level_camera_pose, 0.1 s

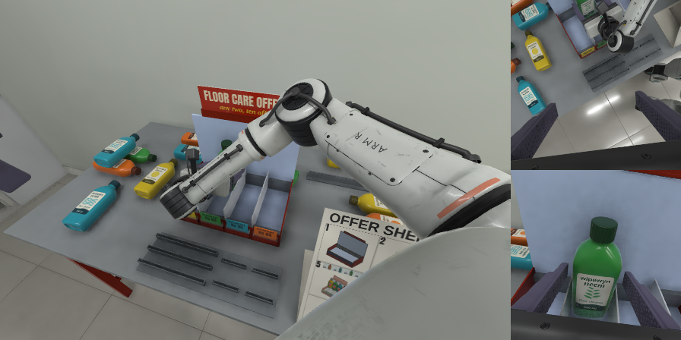R -91 437 487, 26 41 88, 96 1 -28, 90. L -321 153 193, 16 97 21, 79 0 -61, 128. Base. Head -30 43. Camera 591, 0 68 73, 100 0 0
R477609372526541588596501472090 L420538298516597521579500439128 B500500500 E500500

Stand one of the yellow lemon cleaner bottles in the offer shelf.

R476605365524542587597499474090
